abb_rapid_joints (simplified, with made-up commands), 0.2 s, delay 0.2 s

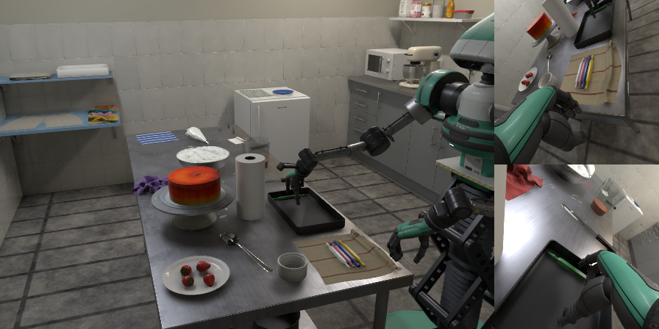R joints 42 22 -31 62 0 -101 102, 552 -359 874, 0 0 -100, -3 -100 0, 65, tips 15 -8 124, 16 101 125, 7 44 74, -10 40 66, -21 39 60. L joints 17 46 -14 101 70 -71 -36, 468 256 938, 1 0 -100, -60 80 0, 30, tips 15 -24 124, 21 -69 125, 4 -69 125, -13 -70 122, -27 -72 109. Torso joints 354. Base. Camera 1200 1125 1594, -28 -90 -34, -95 30 -1
T_ROB_R: MoveAbsJ [42.4,22.3,-31.2,61.7,-0.4,-100.7,101.7], v10, fine, tool0;
T_ROB_R: g_MoveTo 65.5;
T_ROB_R: Set_thumb [15.0,-7.8,124.3];
T_ROB_R: Set_index [15.5,101.4,124.8];
T_ROB_R: Set_middle [6.6,43.9,73.9];
T_ROB_R: Set_ring [-9.6,39.8,65.8];
T_ROB_R: Set_little [-21.0,38.8,59.7];
T_ROB_L: MoveAbsJ [16.6,46.3,-14.0,101.1,70.2,-71.2,-36.5], v10, fine, tool0;
T_ROB_L: g_MoveTo 30.1;
T_ROB_L: Set_thumb [15.1,-24.1,124.4];
T_ROB_L: Set_index [21.1,-69.1,125.1];
T_ROB_L: Set_middle [4.0,-69.3,125.2];
T_ROB_L: Set_ring [-12.5,-69.6,121.9];
T_ROB_L: Set_little [-27.5,-72.1,108.9];
Set_torso [354.3];
Set_base [0.0,0.0,0.0];

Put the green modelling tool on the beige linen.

T_ROB_R: MoveAbsJ [42.3,21.7,-31.4,59.8,-0.7,-98.9,102.1], v40, fine, tool0;
T_ROB_R: g_MoveTo 66.3;
T_ROB_R: Set_thumb [15.6,-7.1,124.2];
T_ROB_R: Set_index [15.5,103.1,124.3];
T_ROB_R: Set_middle [6.6,44.0,73.6];
T_ROB_R: Set_ring [-9.7,39.7,65.7];
T_ROB_R: Set_little [-20.8,38.7,59.7];
T_ROB_L: g_MoveTo 29.9;
T_ROB_L: Set_thumb [15.1,-24.2,124.4];
T_ROB_L: Set_index [21.1,-69.0,125.1];
T_ROB_L: Set_middle [4.0,-70.0,125.3];
T_ROB_L: Set_ring [-12.7,-70.3,122.0];
T_ROB_L: Set_little [-27.4,-72.1,108.9];
Set_base [0.0,0.1,0.0];
